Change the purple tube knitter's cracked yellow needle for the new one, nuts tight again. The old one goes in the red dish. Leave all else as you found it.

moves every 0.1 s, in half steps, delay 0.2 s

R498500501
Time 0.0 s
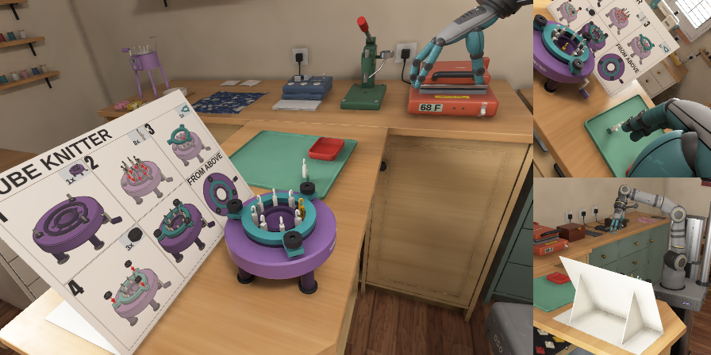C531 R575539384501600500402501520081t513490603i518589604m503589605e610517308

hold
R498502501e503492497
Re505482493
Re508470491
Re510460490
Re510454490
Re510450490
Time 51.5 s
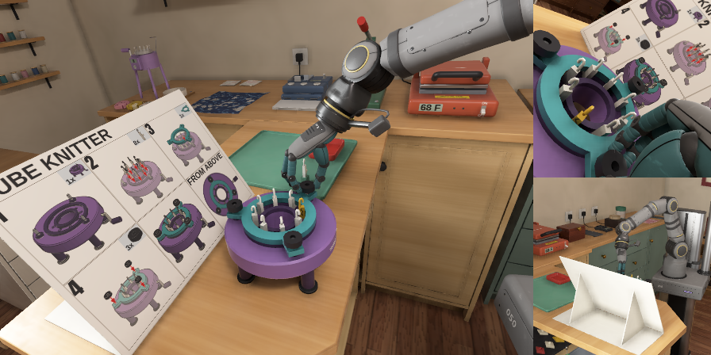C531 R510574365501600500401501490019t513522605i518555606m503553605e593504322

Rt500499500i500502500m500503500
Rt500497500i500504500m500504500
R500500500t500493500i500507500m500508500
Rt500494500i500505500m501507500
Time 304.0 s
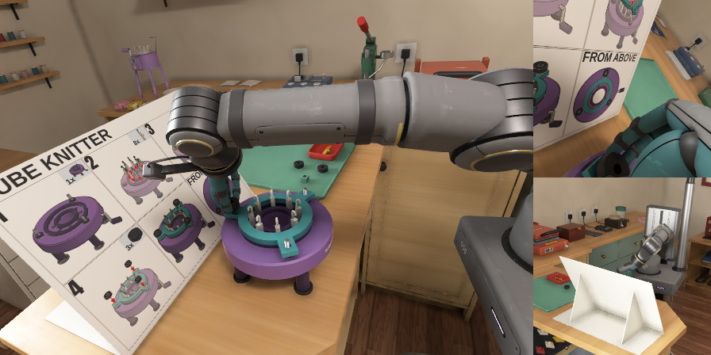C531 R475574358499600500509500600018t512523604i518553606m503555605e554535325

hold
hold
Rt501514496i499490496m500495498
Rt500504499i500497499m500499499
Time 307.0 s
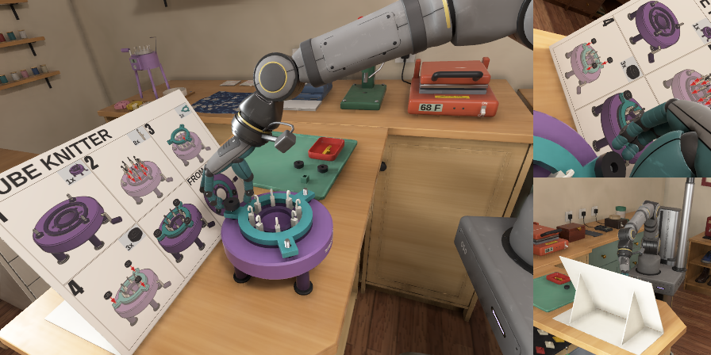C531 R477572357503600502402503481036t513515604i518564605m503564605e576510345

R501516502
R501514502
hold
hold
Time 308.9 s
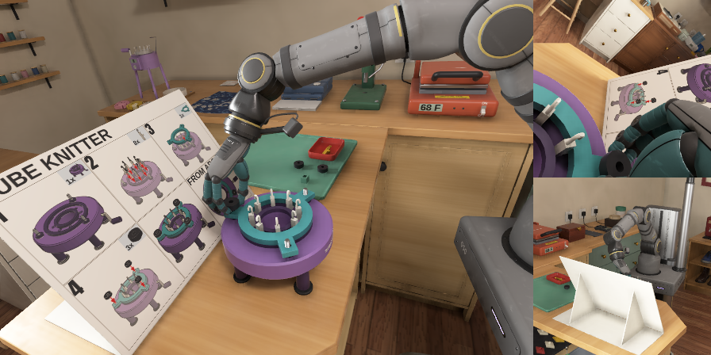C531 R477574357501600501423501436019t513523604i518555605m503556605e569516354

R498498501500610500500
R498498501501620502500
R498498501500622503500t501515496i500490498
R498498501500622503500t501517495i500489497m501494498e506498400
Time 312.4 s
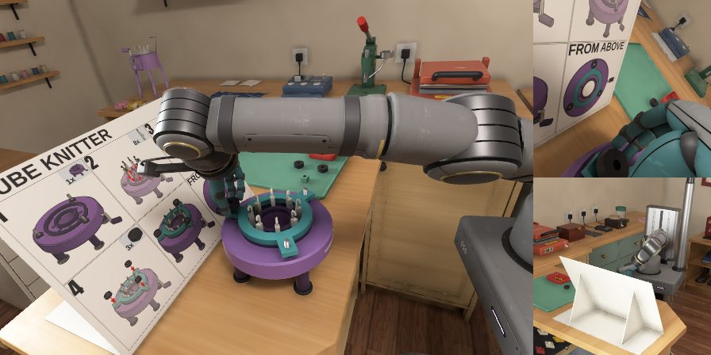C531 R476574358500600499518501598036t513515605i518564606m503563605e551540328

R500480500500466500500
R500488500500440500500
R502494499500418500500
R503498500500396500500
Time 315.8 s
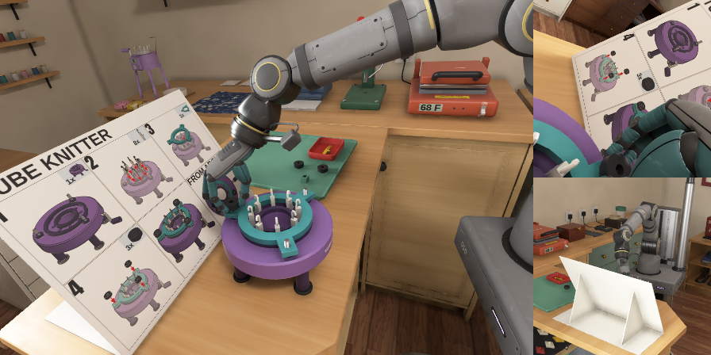C531 R477574356502600501402502480018t512524604i518553605m503556605e575510345

R501500504501624502500t503517494i499487495m500491497e477536390
R501500504503626500500t503518494i499486495
R501498504504626502500
R503498503506626501500t501517494
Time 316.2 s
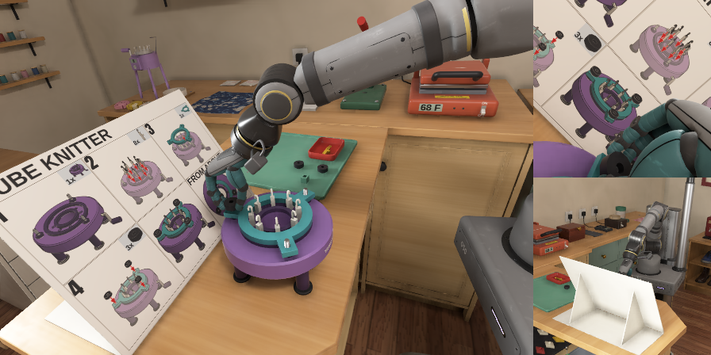C531 R476574357501600498412502547018t513524604i518554605m503556605e575511331

R504498505503624500500
R504498505502618499500
R504498502502610499500
R506500501502588499500
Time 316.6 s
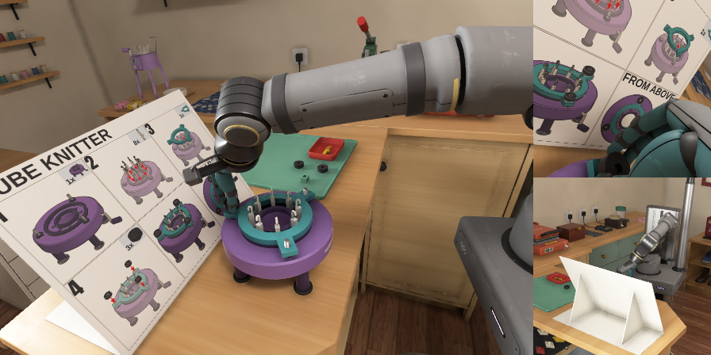C531 R475574358499600499463501593018t514524604i519554605m503556605e565523318

R507502499502554499500
Rt500515495i499489496m501493497
R507500499499508498500t500517494i499487495
Rt499518494m501492497
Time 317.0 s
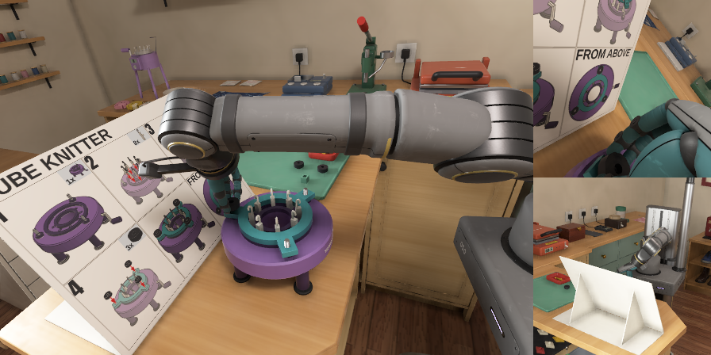C531 R475574358499600500514500599018t514524604i519553605m503555605e552539326

hold
hold
Rt499514496i498490497m500494498
Rt500505499i499497499m500498499
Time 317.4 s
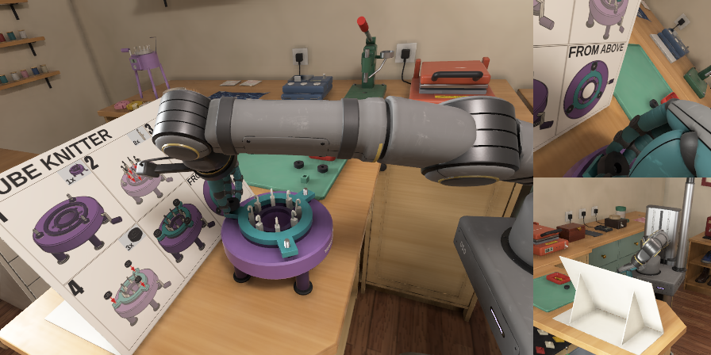C531 R475574358499600500518500598018t515524604i519553605m504555605e551540327

Rt500499500i500501500m500501500
Rt500499500m500501500
Rt499498500i500501500m500502500
Rt499498500i500501500m500502500
Rt498494500i500506500m500506500
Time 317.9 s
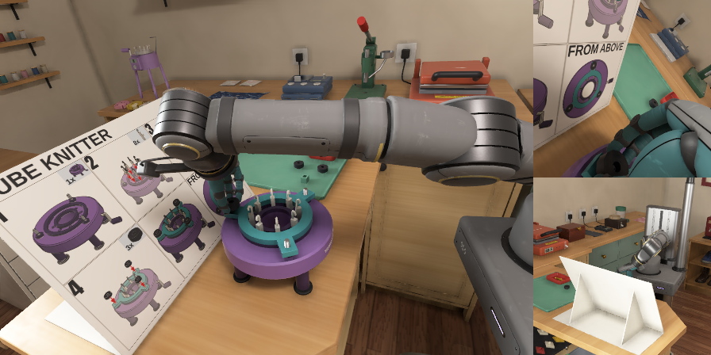C531 R476574358499600500518500598021t516522604i520555606m504557605e551540327

Rt498493500i499509499m500506500
Rt498495500i498508499
Ri498503500
R500496500
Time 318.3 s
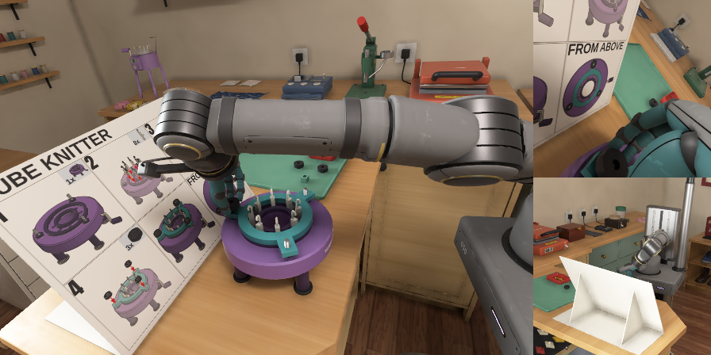C531 R476574358500600500518500598031t514517604i519561605m504561605e551540327

R500488500
R501480502500496500500
R500480503500472500500
R500486503500444500500
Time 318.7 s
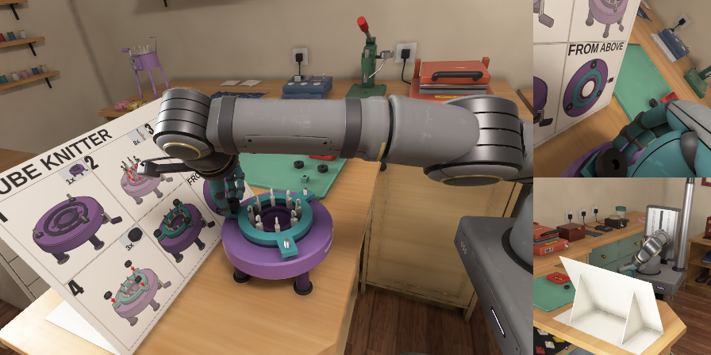C531 R476573358500600500518500598036t513515604i518564605m504563605e551540327

R500494500500422500500
R503498500500400500500
R503500500500380500500
R503502500500364500500
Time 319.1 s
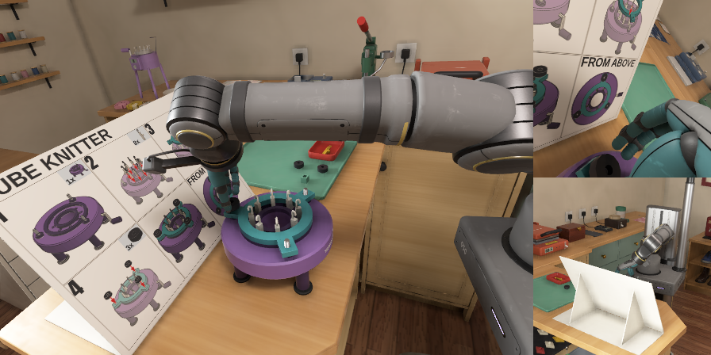C531 R475571358500600499494501600036t513515604i517564605m504563605e557532321

R503504497500356500500
R503504497500354500500
R503500497501354502500
R503494500500354503500
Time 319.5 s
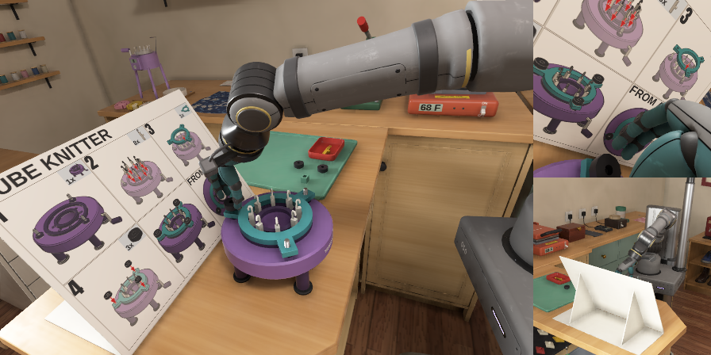C531 R476572357502600499431502572036t513515604i517564605m504563605e571515323

R501490502499354506500
R500490503498354504500
R498492504497356505500
R498502504495390504500
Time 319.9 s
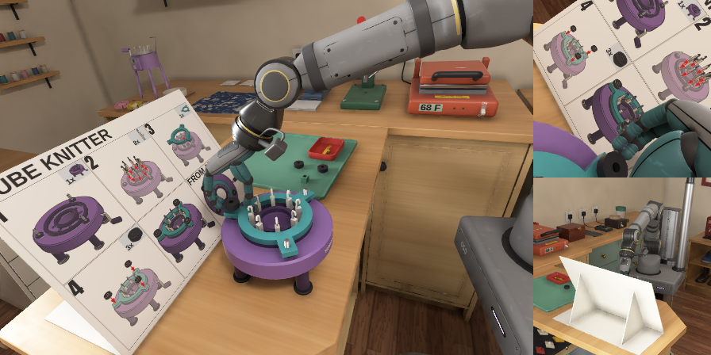C531 R477572357504600501400504499036t513515604i517564605m504563605e576509341

R500514503495434504500
R501516502
hold
hold
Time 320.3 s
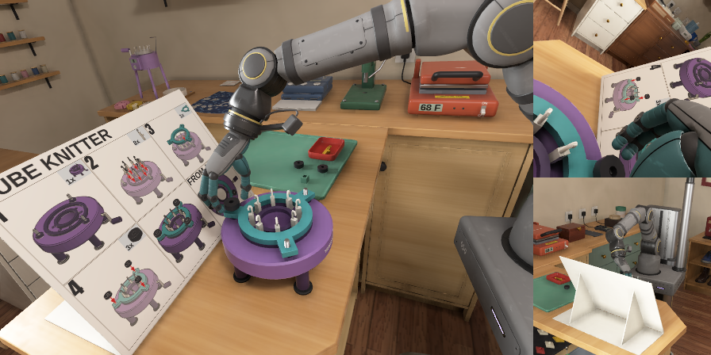C531 R477573357501600502421502439036t513515604i517564605m504563605e570515352

hold
hold
Rt499502500i500498500m500498500
Rt499505500i500495500m500495500
Ri500495500
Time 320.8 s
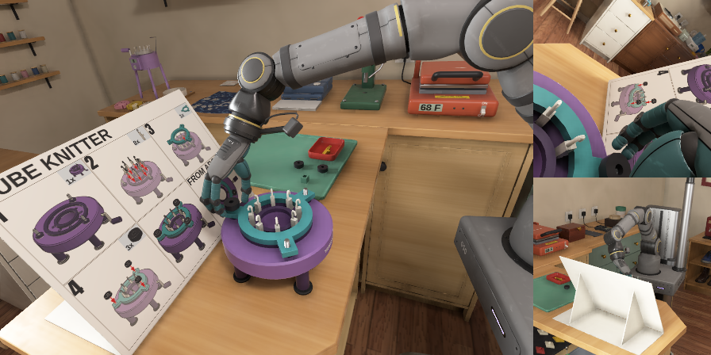C531 R477574357501600501423501436036t513515604i517564605m504563605e569516353

Rt500505500i500495500m500495500
Rt500504500i500495500m500495500
Rt500504500i500495500m500495500
R500500500500502500500t500499500i500495500m499500500
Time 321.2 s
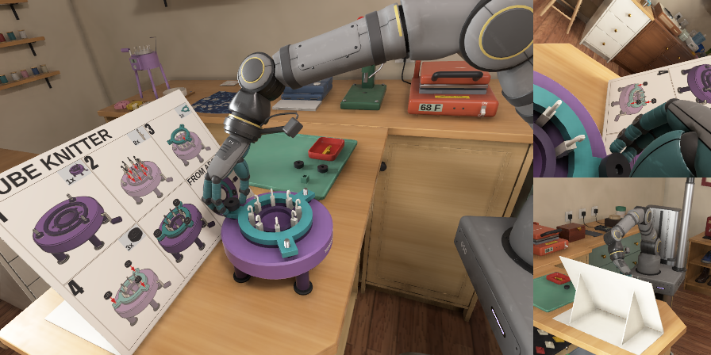C531 R477574357501600501423501436025t513520604i517558605m504558605e569516353

R498500501500530500500i500494500
R498500501500568500500t501506499i500496499m500497499
R500500503500602500500t501514497i500493497m500494498
R500500503500618500500t501511498i500495498m501496499e542464425
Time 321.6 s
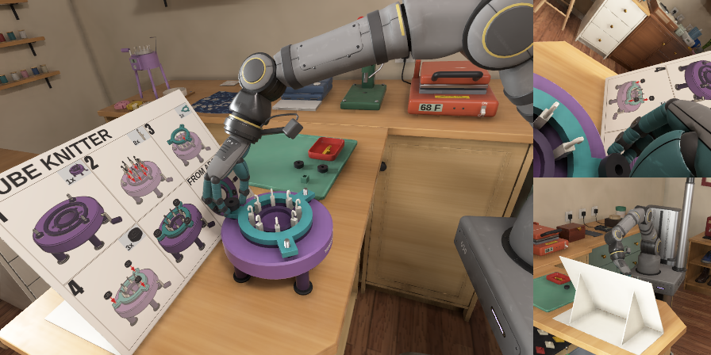C531 R477574357501600501419501442023t513519604i518553606m503557605e570515353

R500498503500622503500t501510498i500494498m500496499
R500498503500624503500t501511497i499492497m500494498
R499498506500624503500t501512497i499490497m500493498
R499498506501624502500t502514496i499488496m501492497
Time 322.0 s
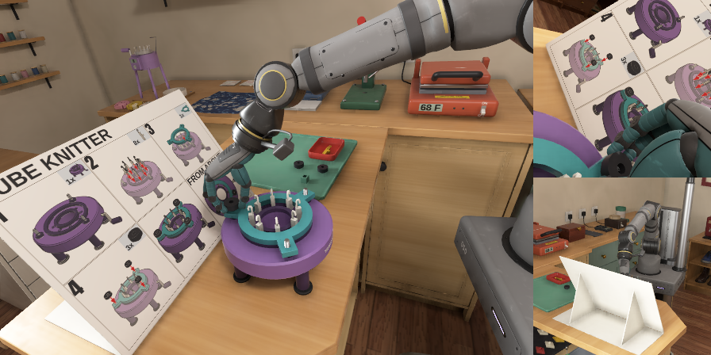C531 R476574356502600500400502502019t513523604i518553605m503557605e576509342

R499496506504624502500t502515495i499487496m501491497
R501496504504626502500t501516495e450572401
R503496503504626502500
R503496503503626500500
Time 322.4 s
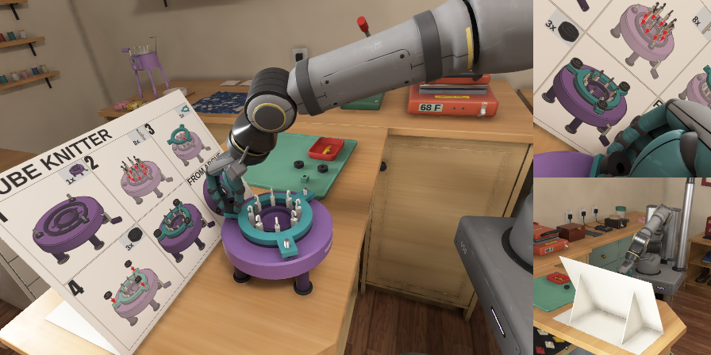C531 R475574357501600498424502565018t514524604i519553605m504556605e573513327

R503496503503620500500
R504498502502612499500
R506500501502592499500
R506500501502560499500
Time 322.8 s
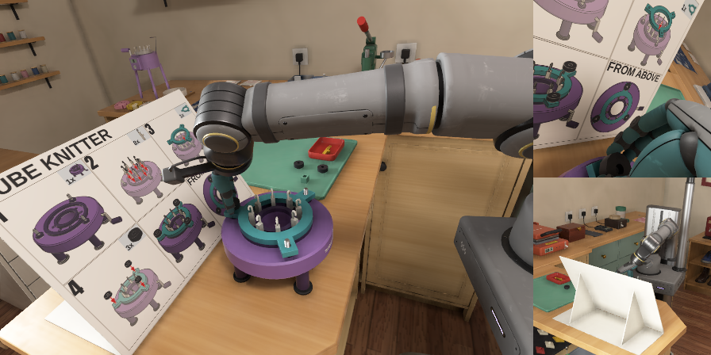C531 R475574358499600499484501599018t513524604i518553605m504556605e562527318

Rt501512496i499491497m500493497
Rt501513496
R506498498t501515495i499489496m500492497
Rt500517494i499487495
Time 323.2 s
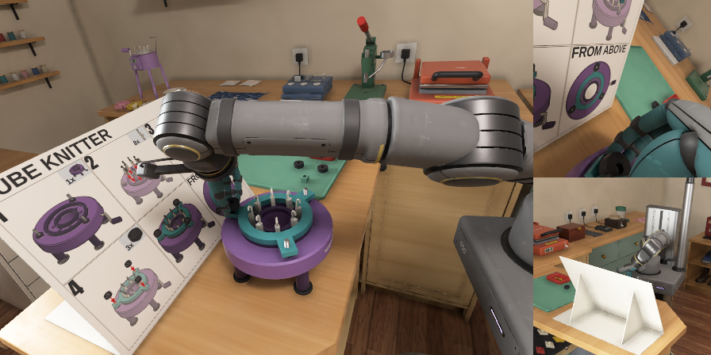C531 R475574358499600500517500599018t514524604i518553605m504556605e552540326

Rt500515495i499489496m500493497
Rt500506499i499495499m500497499
Rt500499500i499500500m500501500
Rt500498500i500501500m500501500
Rt499498500i500501500m500502500
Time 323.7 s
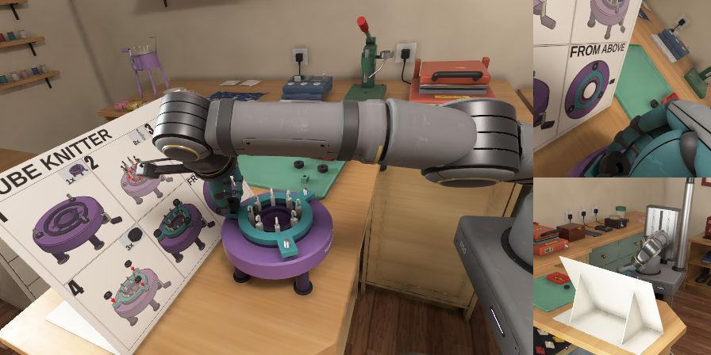C531 R475574358499600500518500598018t514524604i519553605m503556605e551540327

Rt499498500i500501500m500502500
Rt499496500i499504500m500504500
Rt499494500i499508499m500506500
Ri499509499m500504500
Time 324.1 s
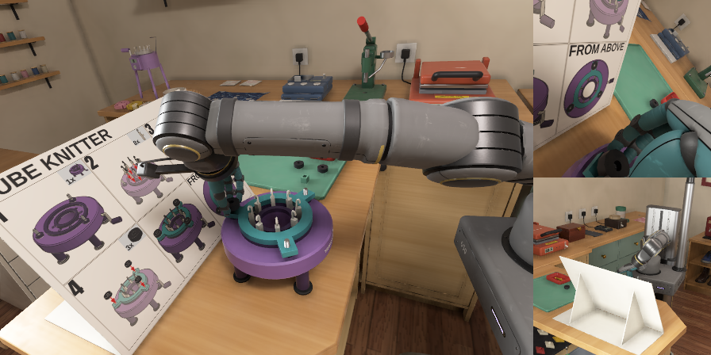C531 R476574358499600500518500598023t514521604i519557606m503558606e551540327

Ri499505499
Rt499498500i500501500
R501492502
R501482502
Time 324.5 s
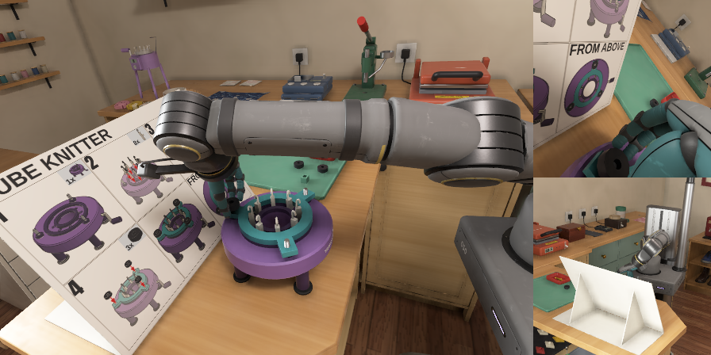C531 R476574358499600500518500598035t513516604i518565605m503563606e551540326

R500480503500478500500i500499500
R500486503500450500500
R501492502499426498500
R503496500500404500500
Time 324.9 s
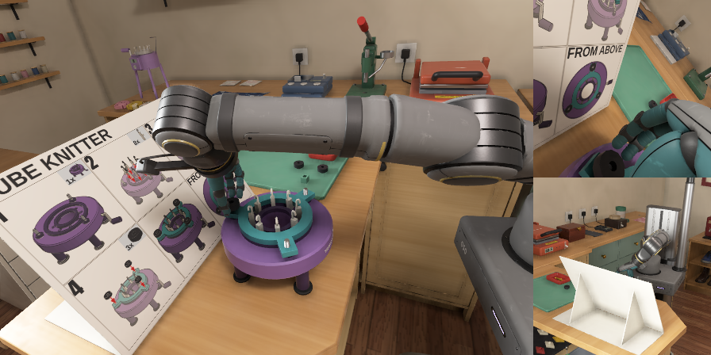C531 R476572358499600500515500599036t513515604i518564605m503563606e552539326

R503498500500382500500
R503500500500366500500
R504502499500358500500
R503502497500354500500
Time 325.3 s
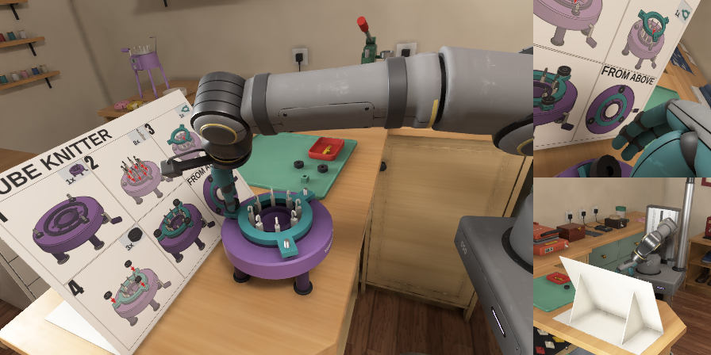C531 R475571358500600499468501595036t513515604i518564605m503563606e564525319

R503500497501354502500
R502494499500354503500
R501490502501354504500
R500490503499354506500
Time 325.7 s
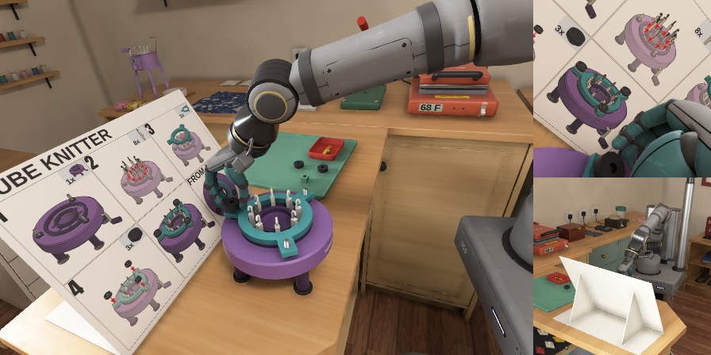C531 R476573357503600499409503542036t513515604i518564605m503563606e575511331

R498490501497354505500
R498498501495380504500e450546565
R500510503495424504500
R501516502
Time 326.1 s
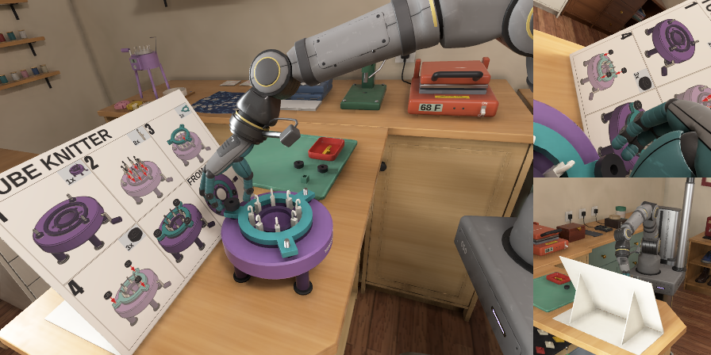C531 R477572357503600502407504464036t513515604i518564605m503563606e573511347

hold
hold
hold
hold
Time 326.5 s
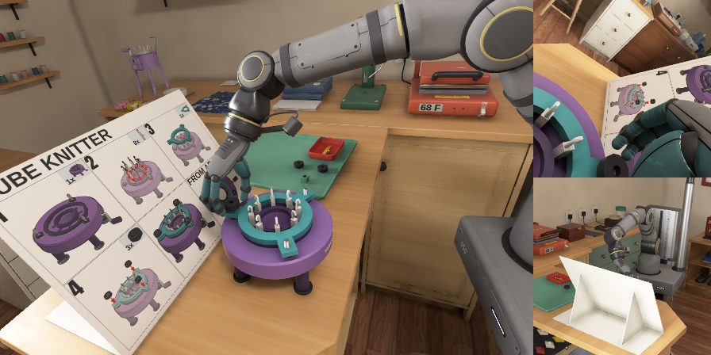C531 R477574357501600501424501436036t513515604i518564605m503563606e569515352

R498500501m500499499
Rt500505500i500495500m500494499
Rm500495500
Rm500496500
Rt500504500i500496500m500496500
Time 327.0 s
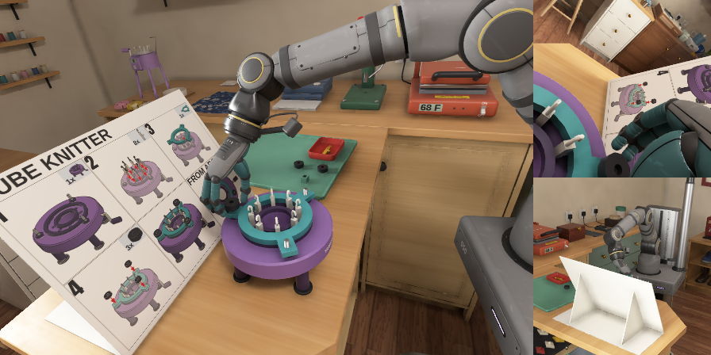C531 R477574357501600501424501435031t513517604i518561605m503560605e569516352

Ri500496500m500495500
Rt500501500i500496500
Rt500498500i500495500m500498500
Ri500496500m500501500
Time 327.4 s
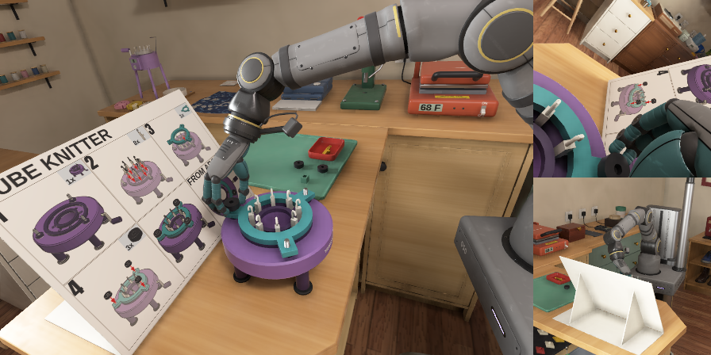C531 R477574357501600501424501435023t513520604i518556605m503556605e569516352

R501500502500524500500t500499500i500495500
R501500502500562500500t500506499i500498499m500498499
R501500502500596500500t501514497i499494497m500495498
R500500503500614500500t501517496i499492497m500493498
R500500503500622500500t501514496
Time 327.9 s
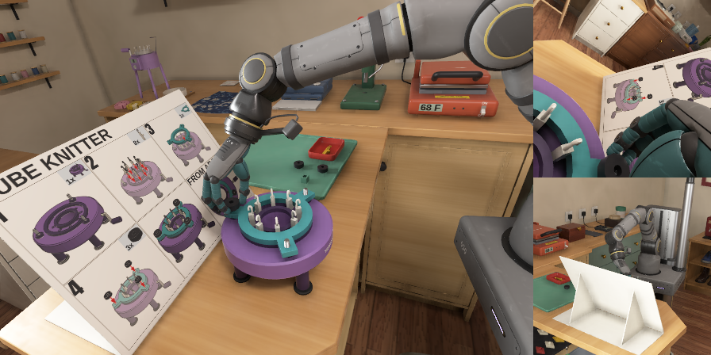C531 R477574357501600501417501445022t513519604i518553606m503556605e570514350

R500500503500624503500t502514496i499490497m501492498
R500500503500624503500t502515496i499488496m501491497
R499500506501624502500t501515495i499487495e483530387
R501498504503624500500m501490496
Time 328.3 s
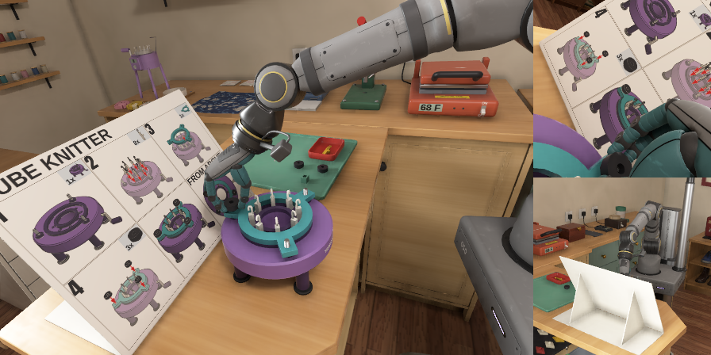C531 R476574357502600500400502507018t513524604i518553605m503556605e576509339

R501496504504626502500
R504496505504626502500
R504496505504626502500
R505498503503622500500
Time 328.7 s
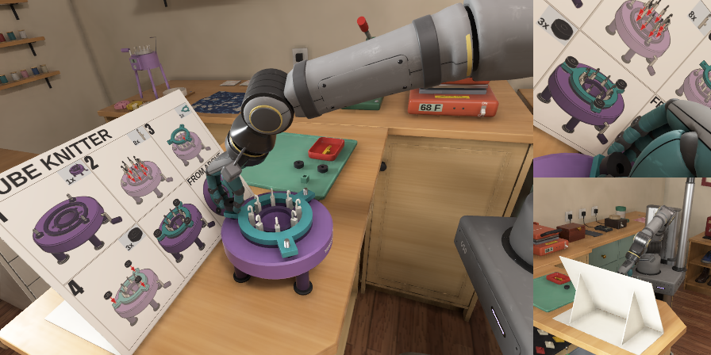C531 R475574357501600498428502569018t513524604i518553605m504555605e571515322

R504498502502614499500
R504500499502598499500
R506500498502566499500
R506500498t501513496i500490497m500492497
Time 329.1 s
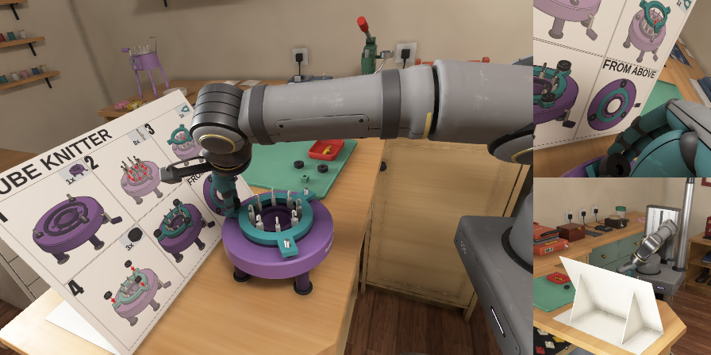C531 R475574358499600499488501599018t513523604i518553605m504555605e559531319

R507498499499514498500t500510498i500492498m500493498
Rt500512496i499491497m500492497
Rt499514496i498489496
Rt499517495i498488496m500491497
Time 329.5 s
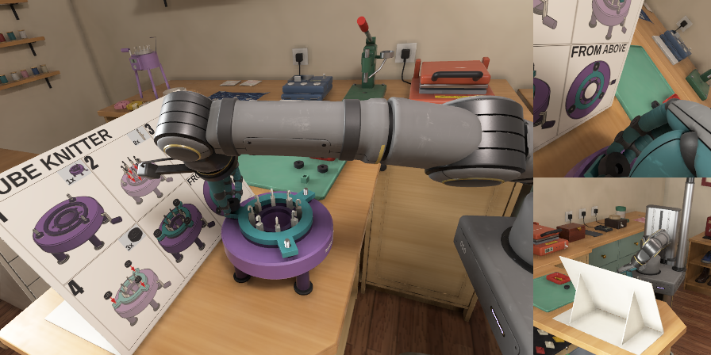C531 R475574358499600500517500599018t514523604i519553605m504555605e552540326

Rt499516495i499488496m500492497
Rt499508498i500494498m500496498
Rt500499500i501500500m501500500
Ri500501500m500501500
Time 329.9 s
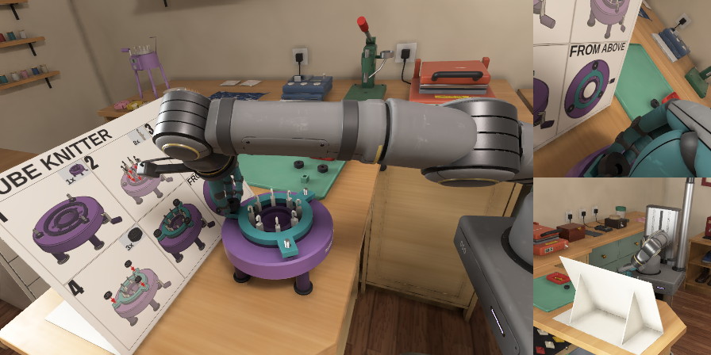C531 R475574358499600500518500598018t514523604i518553605m503555605e551540327

Rt499498500i500501500m500502500
Rt499498500i499502500m500502500
Rt499496500i499503500m500503500
Rt499494500i499508500m500506500
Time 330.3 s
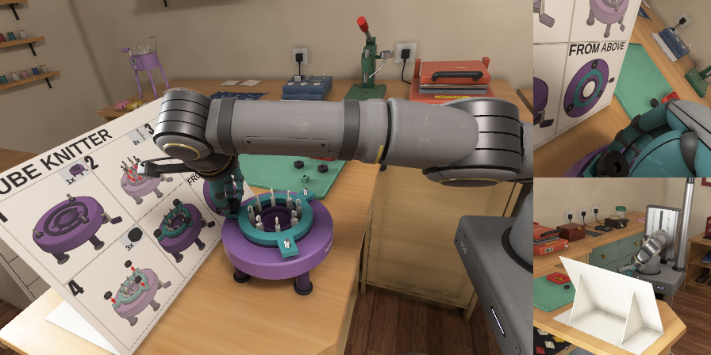C531 R476574358499600500518500598022t515521604i519556605m504557606e551540326

Rt499495500i499508499
Ri500506500
Ri500502500
R501494502t499499501
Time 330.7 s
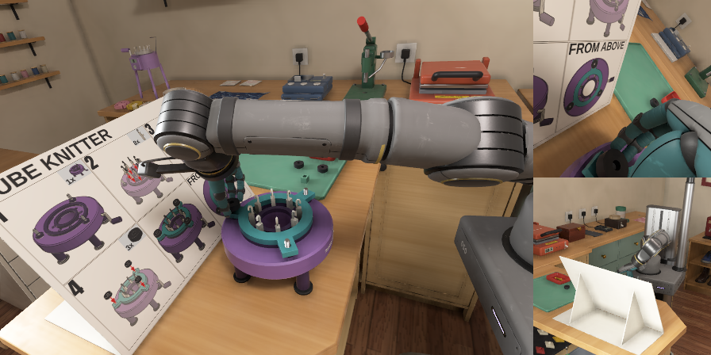C531 R476574358500600499518501598033t514516604i518562605m504562606e551540326

R501484502i500499500
R498480501500482500500t499500500i500499500
R498484501500454500500
R500490500500428500500
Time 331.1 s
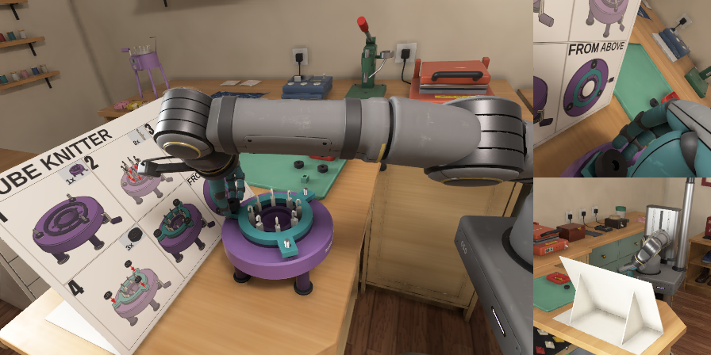C531 R476573358500600499518501598037t513515605i518564605m504563606e551540326

R503496500500404500500
R503500500500384500500
R503502500500368500500
R503502497500358500500
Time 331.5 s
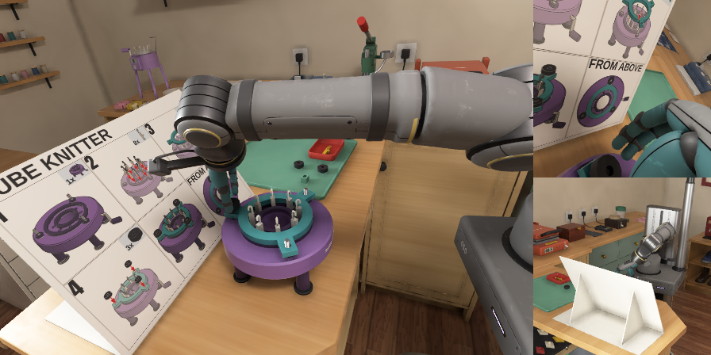C531 R475571358500600499485501599036t513515604i518564605m504563606e559530319

R503502497501354502500
R503500497501354502500
R504496499501354504500
R503492500501354504500
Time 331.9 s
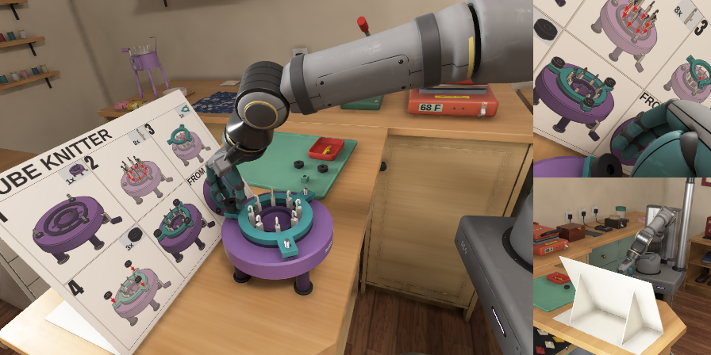C531 R476572357502600498421503562036t513515604i518564605m504563606e573513325

R501490502499354506500e481512596
R498490501497354505500
R498498501495376504500
R498510501495420504500
